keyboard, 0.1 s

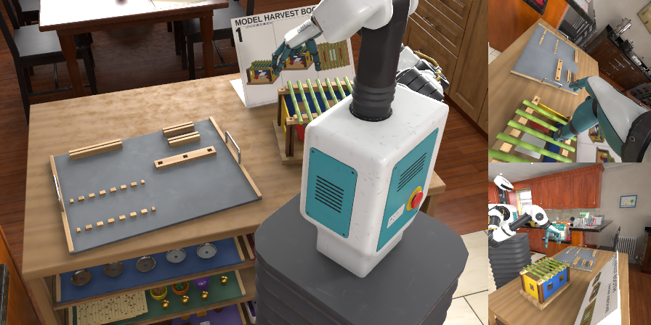R 135 794 1365, 0 100 0, -100 0 -9, 96, tips 15 -12 123, 24 106 124, 7 107 125, -10 40 66, -21 39 60. Base. Camera 1076, -1 64 77, 100 2 0

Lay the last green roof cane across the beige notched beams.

B 0 0 0.1
